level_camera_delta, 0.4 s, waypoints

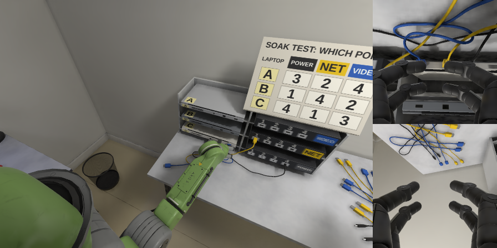R 665 394 121, 53 66 53, -71 0 70, 45, tips 18 -30 146, 18 31 146, -18 31 146, -18 -31 147. L 171 626 530, 33 66 68, -90 0 44, 23, tips 19 19 131, 18 -20 130, -18 -20 131, -18 19 131. Base. Head 25 41. Camera 1504, 0 66 75, 100 0 0

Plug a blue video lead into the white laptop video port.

R500500500500500500499t500500500i500500500m500500500r500500500 L484513521502498500499t500500500i500500500m500500500r500500500 B500500500
